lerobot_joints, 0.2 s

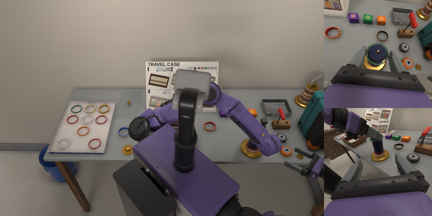R joints 82 45 73 59 152 92 -138, 583 -179 877, -8 98 -21, 100 8 0, 94. L joints 120 -15 49 82 -65 -94 -23, 561 -6 891, 60 47 -64, 62 -79 0, 66. Torso joints 672. Base. Camera -271 -296 1858, 44 55 -71, 76 -65 -2
{"right_j1.pos": 81.7, "right_j2.pos": 44.6, "right_j3.pos": 72.9, "right_j4.pos": 59.4, "right_j5.pos": 152.0, "right_j6.pos": 91.6, "right_j7.pos": -138.0, "right_grip.pos": 100, "left_j1.pos": 119.8, "left_j2.pos": -14.6, "left_j3.pos": 48.6, "left_j4.pos": 82.0, "left_j5.pos": -64.8, "left_j6.pos": -94.5, "left_j7.pos": -23.0, "left_grip.pos": 70, "t1.pos": 671.8, "forward.pos": 0.0, "left.pos": 0.0, "turn_left.pos": 0.0}

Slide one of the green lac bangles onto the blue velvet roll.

{"right_j1.pos": 81.8, "right_j2.pos": 44.7, "right_j3.pos": 72.9, "right_j4.pos": 59.5, "right_j5.pos": 152.0, "right_j6.pos": 91.6, "right_j7.pos": -138.0, "right_grip.pos": 100, "left_j1.pos": 118.1, "left_j2.pos": -13.6, "left_j3.pos": 49.9, "left_j4.pos": 82.0, "left_j5.pos": -66.1, "left_j6.pos": -96.4, "left_j7.pos": -22.0, "left_grip.pos": 69, "t1.pos": 671.2, "forward.pos": 0.1, "left.pos": 0.0, "turn_left.pos": 0.0}
